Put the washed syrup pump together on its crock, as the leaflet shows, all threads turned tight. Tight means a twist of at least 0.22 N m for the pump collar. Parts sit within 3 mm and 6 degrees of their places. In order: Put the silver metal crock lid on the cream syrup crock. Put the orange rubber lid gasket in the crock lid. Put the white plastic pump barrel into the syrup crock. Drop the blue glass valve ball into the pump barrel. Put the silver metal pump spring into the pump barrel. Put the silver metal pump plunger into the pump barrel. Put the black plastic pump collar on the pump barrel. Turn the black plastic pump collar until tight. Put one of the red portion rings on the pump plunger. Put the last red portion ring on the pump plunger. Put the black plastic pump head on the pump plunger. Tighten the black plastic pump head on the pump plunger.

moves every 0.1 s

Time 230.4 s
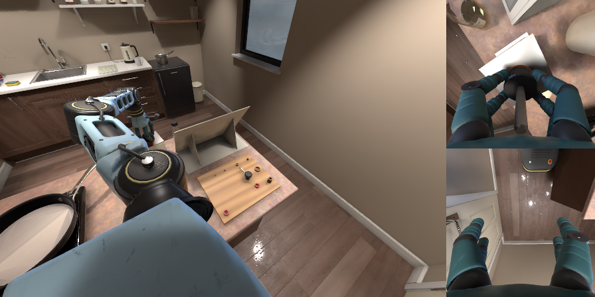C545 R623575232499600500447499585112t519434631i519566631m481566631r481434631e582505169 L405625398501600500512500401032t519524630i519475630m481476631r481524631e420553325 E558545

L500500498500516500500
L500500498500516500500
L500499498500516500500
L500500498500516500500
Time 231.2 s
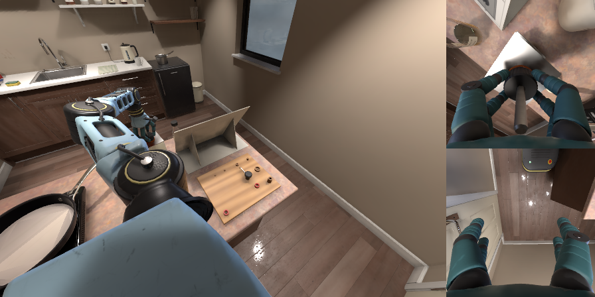C545 R623575232499600500447499585112t519434631i519566631m481566631r481434631e582505169 L405626397502600500481500402032t519524630i519475630m481476631r481524631e420553325 E558545

hold
hold
hold
hold
L500499499500501500500
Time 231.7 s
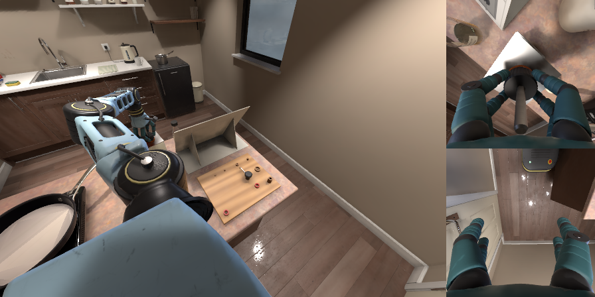C545 R624575232499600500447499585112t519434631i519566631m481566631r481434631e582505169 L405625397502600500482500402032t519524630i519476630m481476631r481524631e420553325 E558545

L499499499500502500500t499487496i501525490m501525490r501475490
L499499499500504500500i501525490m501525490r501475490
L499499499500504500500i501525490m501525490r501475490
Li501525490m501525490r501475490
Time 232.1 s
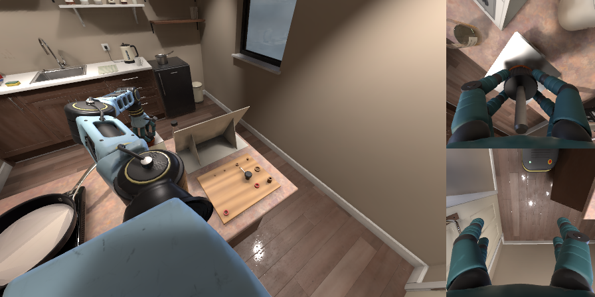C545 R623575232499600500447499585112t519434631i519566631m481566631r481434631e582505169 L404625397501600500480500402033t519524630i519476630m481476631r481524631e420553325 E558545

L500499498500502500500i501525490m501525490r501475490
Li501525490m501525490r501475490
Li501525490m501525490r501475490
Li501525490m501525490r501475490
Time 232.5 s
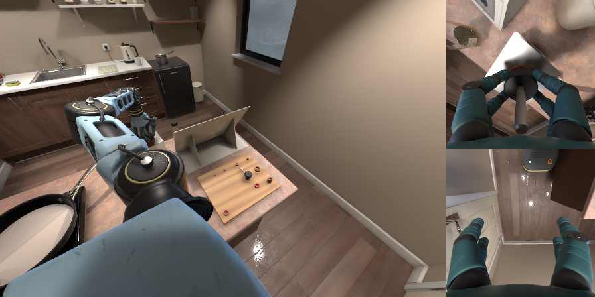C545 R623575232499600500447499585112t519434631i519566631m481566631r481434631e582505169 L404625397501600500478500402033t519524630i519476630m481476630r481525631e420553325 E558545

Li501525490m501525490r501475490
Li501525490m501525490r501475490
Li501525490m501525490r501475490
L499499498500502500500i501525490m501525490r501475490
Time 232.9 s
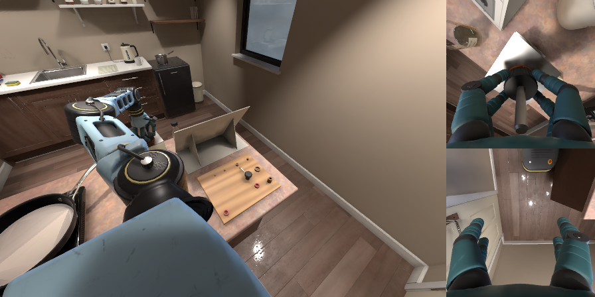C545 R623575232499600500447499585112t519434631i519566631m481566631r481434631e582505169 L405625397501600500478500402033t519524630i519476630m481476630r481525631e420553325 E558545

L500499498500503500500i501525490m501525490r501475490
L500499498500504500500i501525490m501525490r501475490
Li501525490m501525490r501475490
Li501525490m501525490r501475490
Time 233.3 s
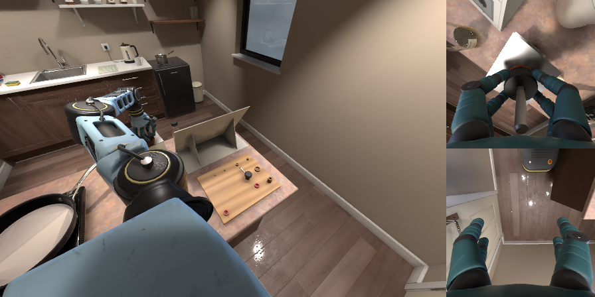C545 R623575232499600500447499585112t519434631i519566631m481566631r481434631e582505169 L404625397501600500476500403033t519524630i519476630m481476630r481525631e420553325 E558545

Li501525490m501525490r501475490
Li501525490m501525490r501475490
Li501525490m501525490r501475490
Li501525490m501525490r501475490
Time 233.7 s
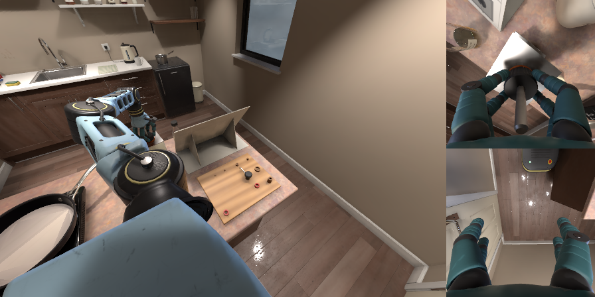C545 R623575232499600500447499585112t519434631i519566631m481566631r481434631e582505169 L404625397501600500475500403033t519524630i519476630m481476630r481525631e420553325 E558545

Li501525490m501525490r501475490
Li501526490m501525490r501475490
L500499498500502500500i501526490m502525490r502475490
L500499497500503500500i502525490m502525490r502475490
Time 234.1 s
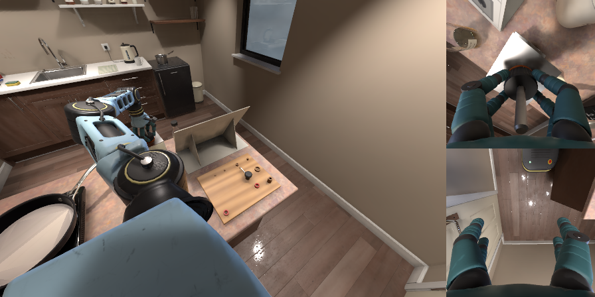C545 R623575232499600500447499585112t519434631i519566631m481566631r481434631e582505169 L404625397501600500475500403033t519524630i519476630m481476630r481525631e420553325 E558545

L500499497500504500500t499487497i502525490m502525490r502475490
L500499498500504500500i502526490m502525490r502475490
Li502526490m502525490r502474490
Li502526490m502525490r502474490
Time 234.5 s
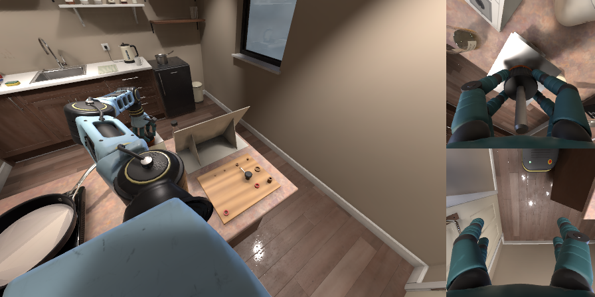C545 R623575232499600500447499585112t519434631i519566631m481566631r481434631e582505169 L405625397501600500472500404033t519524630i519476630m481476630r481525631e420553325 E558545

Li502525490m502525490r502475490
Li502526490m502525490r502475490
Li502526490m502525490r502475490
Li502526490m502525490r502474490
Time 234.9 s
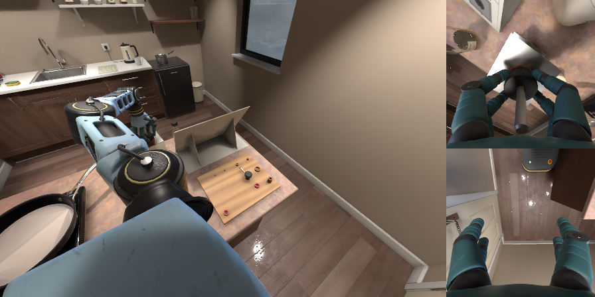C545 R623575232499600500447499585112t519434631i519566631m481566631r481434631e582505169 L405625397501600500472500404033t519524631i519476630m481476630r481525631e420553325 E558545

Li502525490m502525490r502474490
L500499498501502500500i502525490m502525490r502474490
L500500498501503500500i502526490m502525490r502474490
L500500498500504500500i502526490m502525490r502474490
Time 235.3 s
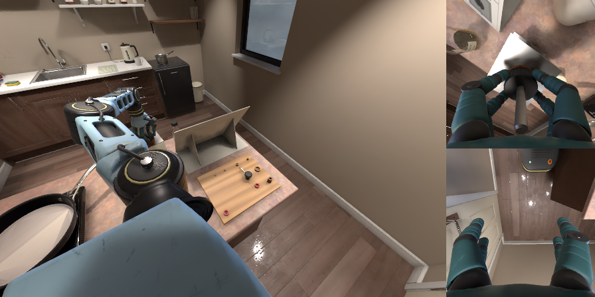C545 R623575232499600500447499585112t519434631i519566631m481566631r481434631e582505169 L405625397501600500471500404033t519524631i519476630m481476630r481525631e420553325 E558545

L500500498500504500500i502526490m502525490r502474490
Li502525490m502525490r502475490
Li502526490m502525490r502474490
Li502526490m502525490r502474490
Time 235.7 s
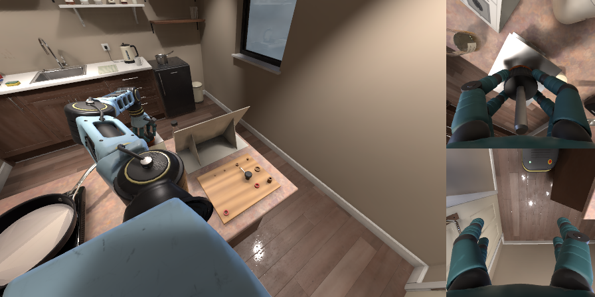C545 R623575232499600500447499585112t519434631i519566631m481566631r481434631e582505169 L404626397501600500469500405033t519524631i519476630m481476630r481525631e420553325 E558545

Li502526490m502525490r502474490
Li502525490m502525490r502474490
Li502526490m502525490r502474490
Lt499491498i501517495m501517495r501483495
Lt500498500i500504499m500504499r500496499
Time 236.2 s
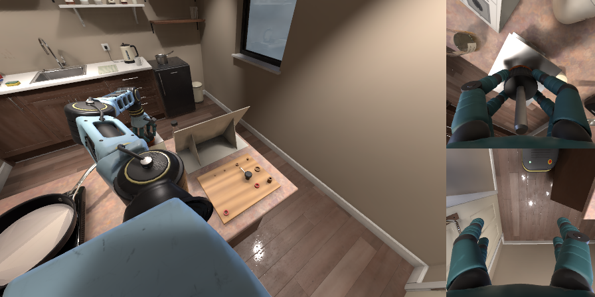C545 R623575232499600500447499585112t519434631i519566631m481566631r481434631e582505169 L404625397501600500469500405033t519525631i519475631m481476631r481525631e420553325 E558545

Lt500502500i500498500m500498500r500502500
Lt500504500i500497500m500496500r500503500
Lt500507500i500494500m500493500r500506500
Lt499509500i500492500m500491500r500509500
Lt499506500m500492500r500507500
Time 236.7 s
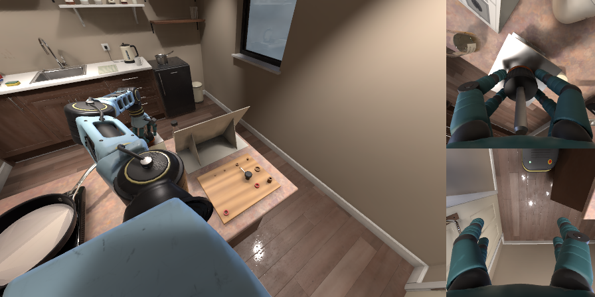C545 R623575232499600500447499585112t519434631i519566631m481566631r481434631e582505169 L405626397501600500468500405046t519531631i519470631m481470631r481530631e420553325 E558545

Li500496500m500496500r500504500
hold
hold
L500491499
L500481499
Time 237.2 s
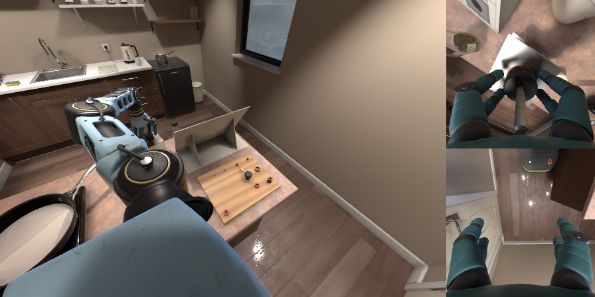C545 R623575232499600500447499585112t519434631i519566631m481566631r481434631e582505169 L405626397501600500468500405052t518534631i519466631m481466631r481534631e420553325 E558545

L500466499
L499454498
L501446497
L504443495t500499500i500502500m500502500r500498500
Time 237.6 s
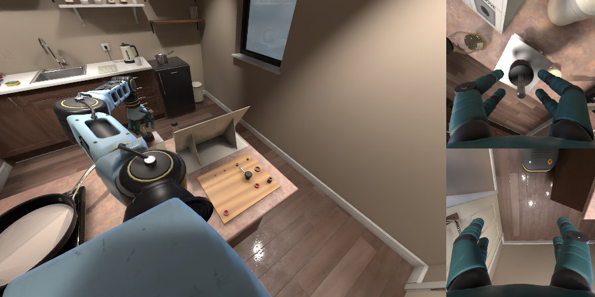C545 R623575232499600500447499585112t519434631i519566631m481566631r481434631e582505169 L405613397501600500468500405052t518534631i519466631m481466631r481534631e419549323 E558545

L512448489500501500500i500501500m500501500r500499500
L520455483500503500500
L529463475500504500500t500496500i500506500m500506500r500494500
L536470469500505499500t501500500i500500501m500500501r500500501
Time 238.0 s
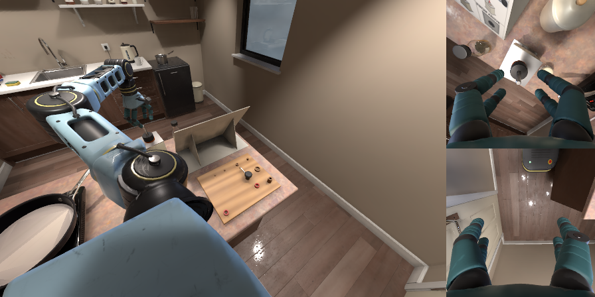C545 R623575232499600500447499585112t519434631i519566631m481566631r481434631e582505169 L410598393501600500466501406049t518533631i519467631m481467631r481533631e415544317 E558545

L541476466500505499500t500496500i500506500m500506500r500494500
L545482465500505499500t500499500i500501500m500501500r500499500
L548487467499505499500t500499500i500499500m500500499r500500499
L550491468499505499500i500499500m500499500r500501500
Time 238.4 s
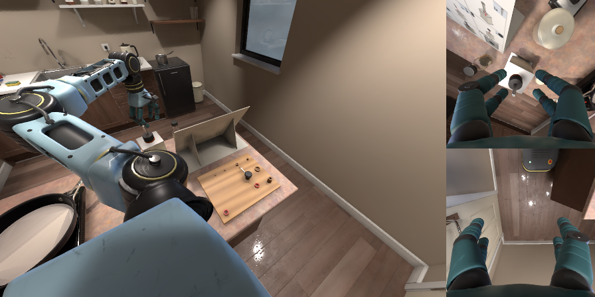C545 R623575232499600500447499585112t519434631i519566631m481566631r481434631e582505169 L423592383501600501461501408044t518531631i519470631m481470631r481530631e410541308 E558545

L550492469499506499500
L550494469499506499500t500499500i500502500m500501500r500499500
L550495469499506499500t500496499i500507499m500507499r500493499
L551497470499506499500t500500501i500501500m500501500r500499500
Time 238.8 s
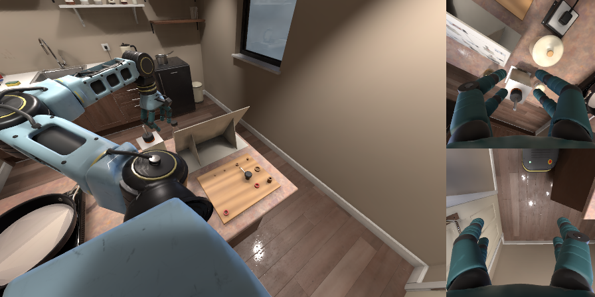C545 R623575232499600500447499585112t519434631i519566631m481566631r481434631e582505169 L439590374501600501455501411042t519530631i519471631m481471631r481529631e409540304 E558545

L552501471499506499500t500500501
L553505473499506499500t500500501m500498501r500502501
L554509475499506499500i500499500e503504511
L554511477499506499500t500498499i500501500m500501500r500499500
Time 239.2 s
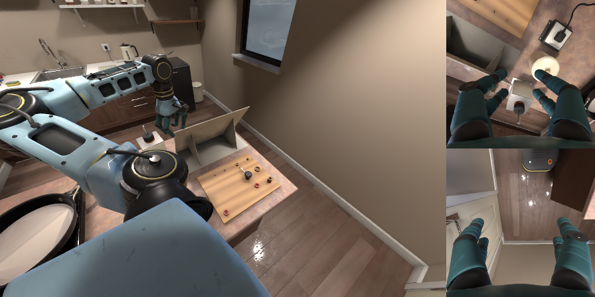C545 R623575233499600500447499585112t519434631i519566631m481566631r481434631e582505169 L455591366500600500449501414042t519529632i519471631m481471631r481529631e409540305 E558545

L554511477500506499500t500499500i500501500m500501500r500499500
L554512477500506498500t500498500m500502500r500498500
L553514476500505498500t500499500m500501500r500499500
L551517476499506499500
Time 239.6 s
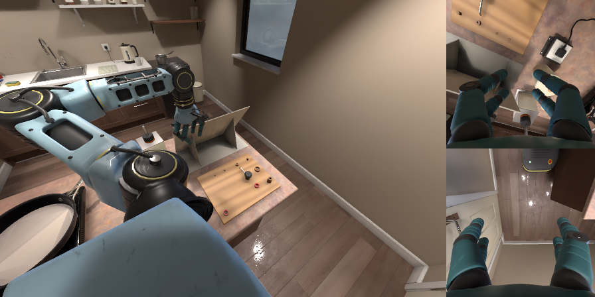C545 R623575232499600500447499585112t519434631i519566631m481566631r481434631e582505169 L472595359501600500444501417039t519527631i519472631m481472631r481528631e412540311 E558545

L545524475499506499500
L538530474499507499500
L531537473500506499500e510506517
L527542472500506499500
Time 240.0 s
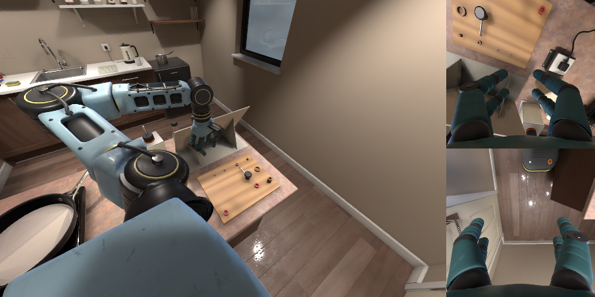C545 R623575232499600500447499585112t519434631i519566631m481566631r481434631e582505169 L485604351501600500438500421039t519527631i519472631m481472631r481528631e416541319 E558545

L525544471500507499500
L525545471500507499500i500501500m500501500r500499500
L525545471500507499500
L525547471500507499500
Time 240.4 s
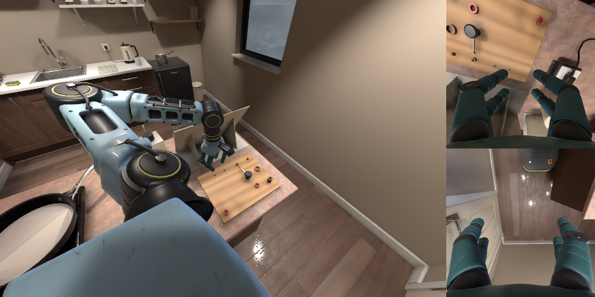C545 R623574232499600500447499585112t519434631i519566631m481566631r481434631e582505169 L493618343501600500433500426038t519527631i519472631m481473631r481527631e421543325 E558545

L525546471500507499500
L524545470500507499500t500499500i500501500m500502500r500498500
L521544469500506499500m500501500r500499500
L516544467500506499500
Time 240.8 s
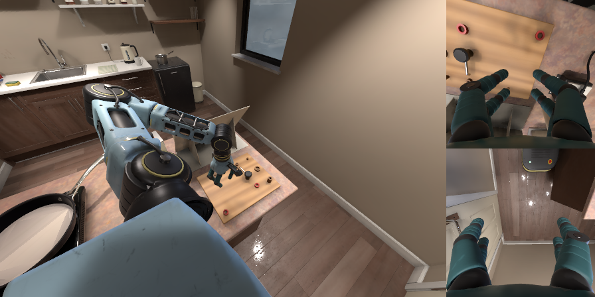C545 R623574232499600500447499585112t519434631i519566631m481566631r481434631e582505169 L501632333501600500428500431037t519527631i519473631m481474631r481526631e429547334 E558545

L509543464500505499500r500501500
L502541462500505499500
L497537464500504499500
L495532467500504499500
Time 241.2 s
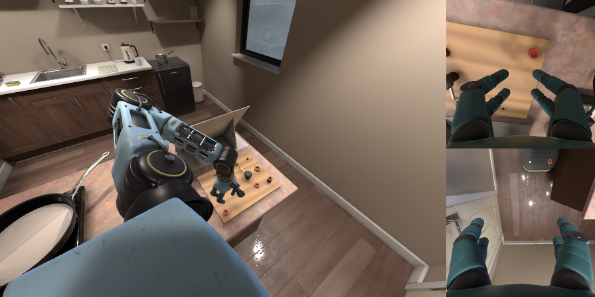C545 R623574232499600500447499585112t519434631i519566631m481566631r481434631e581505169 L503645324501600500424501435037t519526631i519473631m481474631r481527631e437554340 E558545

L495525473
L496518480
L496510487500501500500
hold
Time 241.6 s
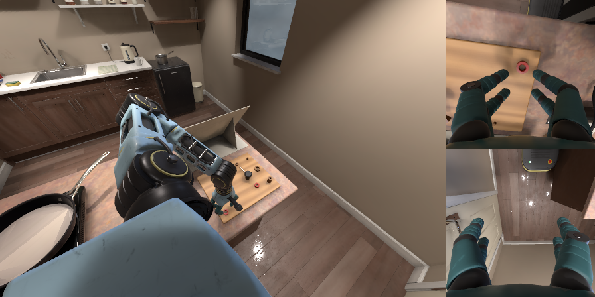C545 R623574232499600500447499585112t519434631i519566631m481566631r481434631e582505169 L501653316502600500422501437036t519526631i519473631m481474631r481527631e440558341 E558545

hold
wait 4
L500500500
hold
L500500500
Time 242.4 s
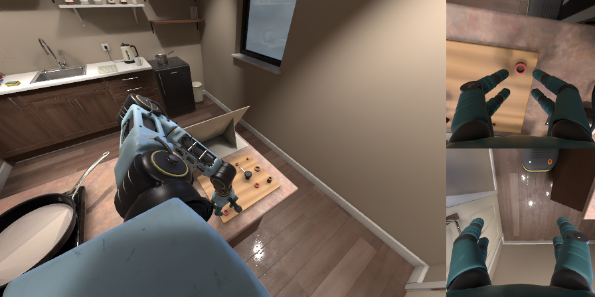C545 R623574232499600500447499585112t519434631i519566631m481566631r481434631e582505169 L501654315501600500422501437036t519526631i519473631m481474631r481527631e440558341 E558545

L499500500
hold
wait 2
L500502499
L499505499r500499500
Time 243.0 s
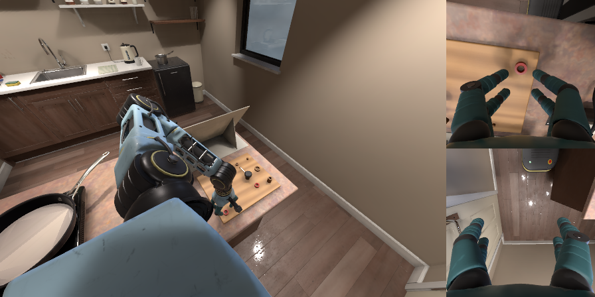C545 R623574232499600500447499585112t519434631i519566631m481566631r481434631e582505169 L501654315501600500422501437036t519526631i519473631m481474631r481527631e440558342 E558545

L499509500500501500500
L498512501t500499500i500501500m500502500r500498500
L498513501m500501500r500499500
L498512500
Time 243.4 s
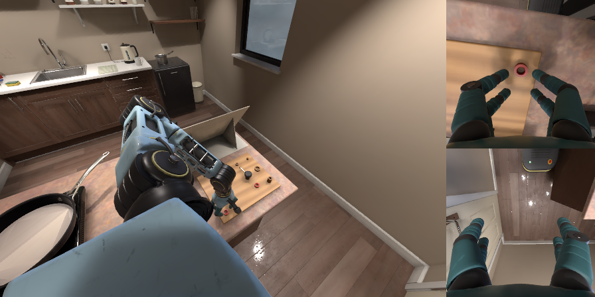C545 R623574232499600500447499585112t519434631i519566631m481566631r481434631e582505169 L500658316501600499422501438035t519525631i519474631m481475631r481526631e441559342 E558545

L499509499
L500507499
hold
hold
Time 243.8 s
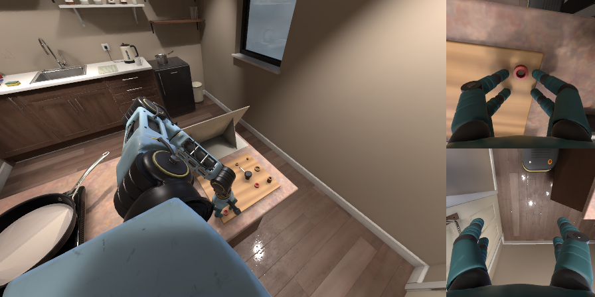C545 R623574232499600500447499585112t519434631i519566631m481566631r481434631e582505169 L501660316501600499422501438035t519525631i519474631m481475631r481526631e442561342 E558545

L499500499
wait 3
L500501499m500501500r500499500
L500502498t500496499i500506499m500507499r500493499
Lt500498500i500503500m500502500r500498500
Lt500495499i500508498m500508498r500491498
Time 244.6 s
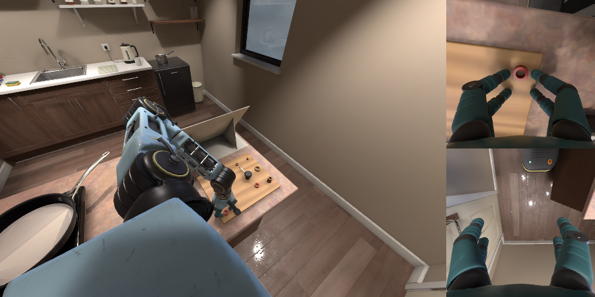C545 R623574232499600500447499585112t519434631i519566631m481566631r481434631e582505169 L501660316501600500422501438030t519523631i519477631m481477631r481524631e443561343 E558545

Lt500490497i500514496m500515495r500484495
Lt500501500i500499500m500499500r500499500
hold
Lt500505502i500493502
